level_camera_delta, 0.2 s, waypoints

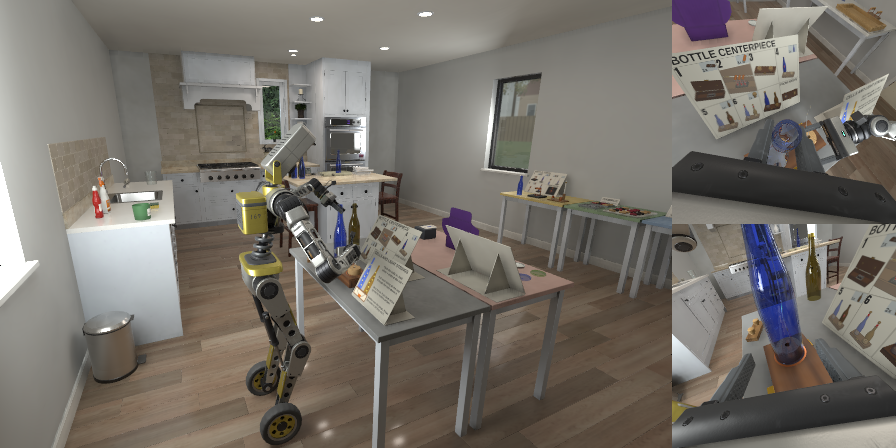R 45 617 1738, -17 29 94, 98 -1 18, 85. L 32 428 1843, 74 64 -20, -26 0 -96, 29. Base. Camera 777, 0 26 96, 100 0 0

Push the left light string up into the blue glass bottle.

R500499500501500501500 L500500500500500500531 B500500500
